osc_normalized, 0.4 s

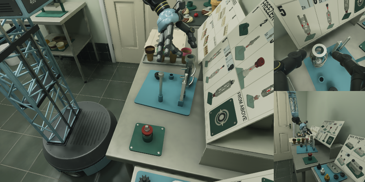R 748 -21 199, 54 -54 -65, -70 -71 1, 61, tips 0 -43 176, 30 125 157, 0 41 178, -30 125 157. Camera 655 -671 588, -15 69 -71, 99 13 -8

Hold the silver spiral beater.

[0.002, 0.006, 0.000, 0.000, 0.000, 0.000, 0.19, 0.000, 0.000, 0.000, 0.000, 0.000, 0.000, 0.000, 0.000, 0.000, 0.000, 0.000, 0.000]
